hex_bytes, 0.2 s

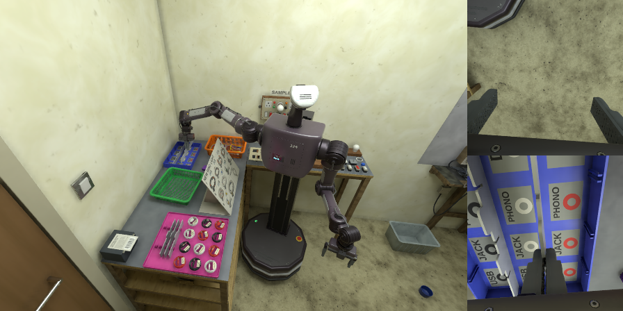R -356 935 1365, -3 97 -25, 99 0 -14, 2. L 510 1037 549, 0 100 0, 89 0 -46, 110. Base. Camera 1818, 0 59 81, 100 0 0

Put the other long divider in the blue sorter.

80F800859800800800FFF800800800800800800000800800800
